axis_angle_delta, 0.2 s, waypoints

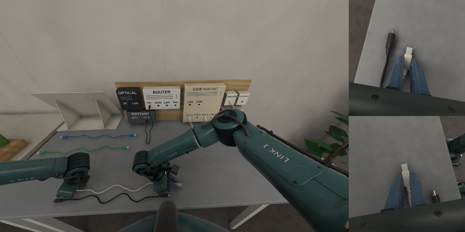R 344 -18 796, 0 -53 -85, -100 1 -1, 12. L 343 413 797, -1 52 -85, 100 1 0, 12. Base. Camera 116 -4 1335, 80 -4 -60, -5 -100 0

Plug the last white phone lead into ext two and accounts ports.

right position: 0.0 0.0 0.2; gripper: 0.0
left position: 0.0 0.0 0.2; gripper: 0.0
